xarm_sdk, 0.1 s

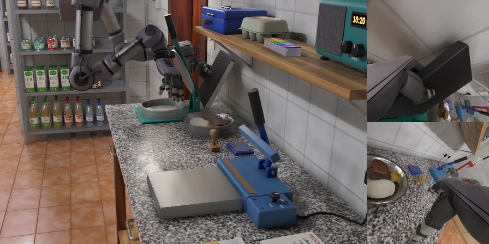R 322 -283 164, -15 -10 -98, 54 -84 0, 96, tips 15 -12 123, 26 105 124, 5 106 125, -16 106 122, -40 102 103. L 569 83 158, -3 -100 -5, -91 0 42, 18, tips 15 -30 124, 22 -63 125, 5 -63 125, -12 -62 121, -31 -61 109. Base. Camera 142 -1914 598, 13 94 -31, 99 -14 1
right.set_servo_cartesian([322.3, -282.7, 163.7, 179.8, 10.2, 32.7])
right.set_gripper_position(850)
right.move_thumb(15.0, -12.0, 123.1)
right.move_index(25.9, 105.4, 124.4)
right.move_middle(5.0, 106.2, 125.3)
right.move_ring(-16.1, 106.2, 121.7)
right.move_little(-39.7, 102.0, 103.2)
left.set_servo_cartesian([568.5, 82.9, 158.1, 96.9, -65.2, -7.8])
left.set_gripper_position(158)
left.move_thumb(14.6, -29.9, 124.0)
left.move_index(21.9, -62.8, 125.5)
left.move_middle(5.0, -62.8, 125.0)
left.move_ring(-12.1, -61.9, 121.1)
left.move_little(-31.0, -60.9, 109.1)
base.move(0.0, 0.0, 0.0)

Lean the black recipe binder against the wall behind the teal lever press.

right.set_servo_cartesian([322.7, -282.3, 163.8, 179.9, 10.1, 32.7])
right.move_thumb(15.0, -11.9, 123.1)
left.set_servo_cartesian([573.2, 57.6, 152.2, 96.0, -64.3, -6.9])
left.set_gripper_position(27)
left.move_thumb(19.9, -66.9, 106.6)
left.move_index(19.9, -39.8, 115.5)
left.move_middle(5.0, -53.6, 121.7)
left.move_ring(-12.2, -57.8, 120.4)
left.move_little(-31.0, -60.1, 109.0)
